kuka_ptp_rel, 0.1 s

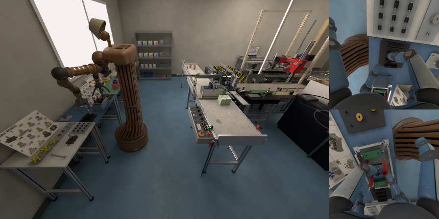R joints 33 78 -118 138 61 -82 -13, 356 -54 205, 0 -1 -100, -56 83 -1, 12, tips 0 -15 178, 116 0 177, 0 17 178, -129 0 171. L joints 73 104 -136 137 62 -50 -59, 386 388 196, 0 0 -100, 61 79 0, 37, tips 0 28 178, 146 0 158, 0 -28 179, -146 0 157. Torso joints 527. Base. Camera -602 1650 1101, -1 -82 -58, -100 1 0

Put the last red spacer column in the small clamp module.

R: PTP_REL {A1 -0.04, A2 -0.76, A3 -1.24, A4 -1.00, A5 -1.21, A6 0.63, A7 -0.33}
R: GRIP(0.0)
L: GRIP(37.1)
